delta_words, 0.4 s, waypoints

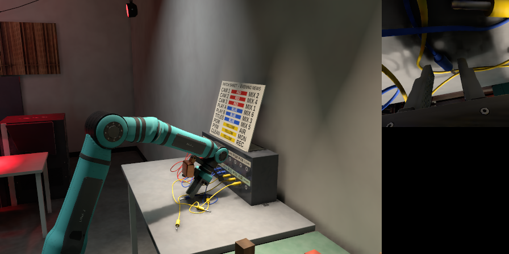R -9 577 1300, -55 81 -19, 32 0 -95, 34. Camera 604, 0 20 98, 100 1 0

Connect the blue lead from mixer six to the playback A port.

R left 2 down 10 near 1 tipaway 0
